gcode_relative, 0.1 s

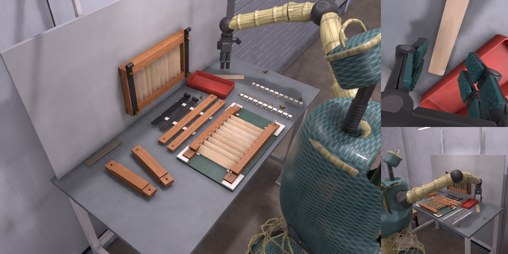R 854 -459 91, 0 0 -100, -64 76 0, 56. Base. Camera -73 884 1127, 48 -54 -69, -75 -66 0

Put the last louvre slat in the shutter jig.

G91 G1 X0.0 Y-0.3 Z-12.0
